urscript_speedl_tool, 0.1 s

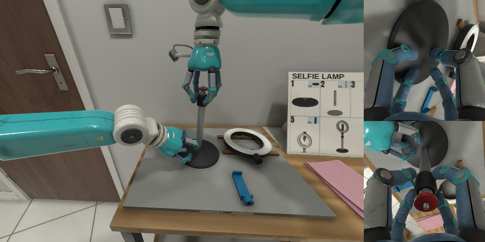R 56 115 347, 0 100 0, 95 0 33, 34, tips 0 -23 123, 24 0 124, 0 24 123, -22 0 123. L 24 282 327, 63 66 40, 2 -53 85, 28, tips 0 21 123, 20 0 123, 0 -21 123, -21 0 123. Base. Head 3 29. Camera 331, 0 48 88, 100 0 0

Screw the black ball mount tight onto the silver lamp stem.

speedl(in_tool([0.006, 0.001, -0.005, 0.00, 0.01, -2.10]), a=5) # right
rq_move(169) # right
set_thumb([0.000, 0.000, 0.000]) # right
set_index([0.000, 0.000, 0.000]) # right
set_middle([0.000, 0.000, 0.000]) # right
set_ring([0.000, 0.000, 0.000]) # right
speedl(in_tool([0.000, 0.000, 0.000, 0.00, 0.00, 0.00]), a=5) # left
rq_move(178) # left
set_thumb([0.000, 0.000, 0.000]) # left
set_index([0.000, 0.000, 0.000]) # left
set_middle([0.000, 0.000, 0.000]) # left
set_ring([0.000, 0.000, 0.000]) # left
set_base([0.000, 0.000, 0.00])
set_head([0.00, 0.00])
